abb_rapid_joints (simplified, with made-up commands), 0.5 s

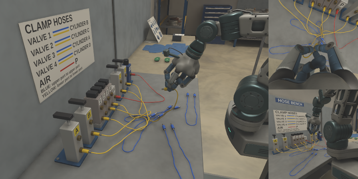R joints -58 77 -29 135 -8 50 107, 433 76 229, 40 -5 -92, -45 -88 -15, 3, tips 0 -11 158, 20 0 157, 0 11 158, 23 0 99. Torso joints 576. Base. Camera 407 831 606, 22 -86 -46, -97 -24 -1
MoveAbsJ [-58.1,77.4,-29.0,135.4,-7.8,50.2,106.8], v10, fine, tool0;
g_MoveTo 3.0;
Set_thumb [0.0,-11.3,157.9];
Set_index [19.8,0.0,157.1];
Set_middle [0.0,10.7,158.4];
Set_ring [23.4,0.0,98.7];
Set_torso [575.7];
Set_base [0.0,0.0,0.0];

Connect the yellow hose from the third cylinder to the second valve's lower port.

MoveAbsJ [-67.6,63.9,-16.5,137.7,3.9,24.8,106.2], v300, fine, tool0;
g_MoveTo 0.0;
Set_thumb [0.0,-4.1,154.5];
Set_index [17.5,0.0,156.2];
Set_middle [0.0,-1.8,151.4];
Set_ring [23.4,0.0,99.0];
Set_base [-0.1,0.0,0.0];
